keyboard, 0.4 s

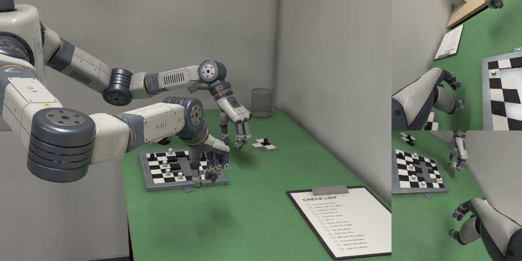R 22 529 1101, 0 100 0, 60 0 80, 30, tips 15 24 124, 24 70 125, 6 69 125, -10 40 66, -21 39 60. L 111 564 1422, -1 100 0, -69 -1 72, 30, tips 15 -25 124, 23 -69 125, 6 -70 125, -10 -40 66, -21 -39 60. Base. Camera 1432, 0 35 94, 100 0 0

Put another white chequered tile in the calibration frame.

L> d38 w46 q14
